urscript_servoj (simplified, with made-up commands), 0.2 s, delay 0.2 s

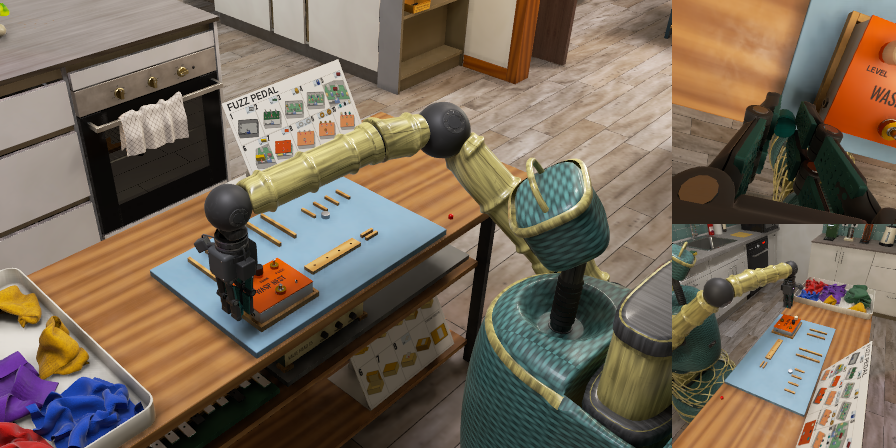R joints 134 -10 78 79 -44 -83 78, 546 372 109, 0 0 -100, 4 -100 0, 18. Torso joints 280. Base. Camera -419 999 1080, 60 -56 -57, -68 -73 0
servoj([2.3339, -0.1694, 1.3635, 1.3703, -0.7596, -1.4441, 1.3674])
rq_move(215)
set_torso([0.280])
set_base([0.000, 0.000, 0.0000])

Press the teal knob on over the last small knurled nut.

servoj([2.3170, 0.0073, 1.3184, 1.4368, -0.7949, -1.4862, 1.2589])
rq_move(255)
